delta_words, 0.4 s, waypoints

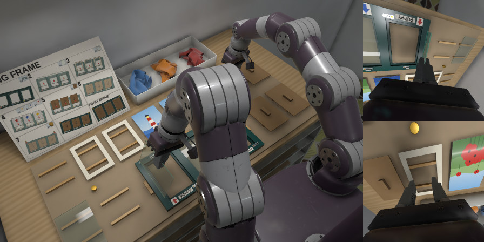R 187 783 879, -8 99 11, -81 0 -58, 42. L -79 718 426, -30 94 -15, -76 -33 -56, 1. Base. Camera 849, -1 78 63, 100 2 0

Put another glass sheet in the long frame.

R right 0 tipaway 0 L right 18 down 5 away 12 tipleft 1 close 1 B500500500
